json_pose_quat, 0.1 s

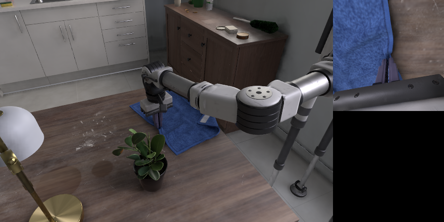R 731 -283 766, -1 0 -100, 98 20 -1, 4. Camera 914 356 1321, -26 -76 -60, -94 35 -3
{"arm": {"position": [0.731, -0.283, 0.766], "rotation": [0.001, -0.632, -0.775, 0.004], "gripper": 0.004}}

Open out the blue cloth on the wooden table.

{"arm": {"position": [0.732, -0.283, 0.763], "rotation": [0.002, -0.632, -0.775, 0.003], "gripper": 0.000}}
